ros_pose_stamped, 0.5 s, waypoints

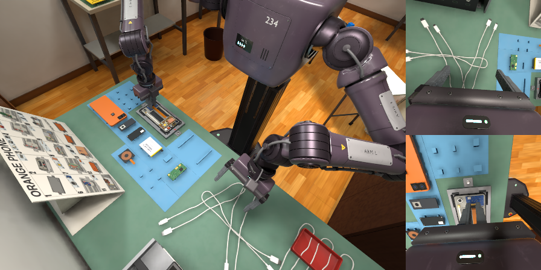R 364 -281 41, 1 0 -100, -100 -1 -1, 11. L 451 223 126, 40 -15 -91, -3 -99 15, 110. Base. Camera 676 269 719, -43 -35 -83, -69 72 6
right_pose: {position: {x: 0.3638, y: -0.2810, z: 0.0413}, orientation: {x: -0.711, y: 0.703, z: -0.003, w: 0.003}}
right_gripper: {position: 0.0107}
left_pose: {position: {x: 0.4508, y: 0.2230, z: 0.1257}, orientation: {x: 0.976, y: 0.001, z: 0.202, w: 0.078}}
left_gripper: {position: 0.1100}
base: {forward: 0.0000, left: 0.0000, turn_left: 0.000}

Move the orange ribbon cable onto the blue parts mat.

right_pose: {position: {x: 0.4170, y: -0.4041, z: 0.0533}, orientation: {x: -0.710, y: 0.704, z: -0.002, w: 0.002}}
right_gripper: {position: 0.0000}
left_pose: {position: {x: 0.4509, y: 0.2227, z: 0.1257}, orientation: {x: 0.976, y: 0.001, z: 0.202, w: 0.078}}
base: {forward: 0.0000, left: -0.0001, turn_left: 0.000}
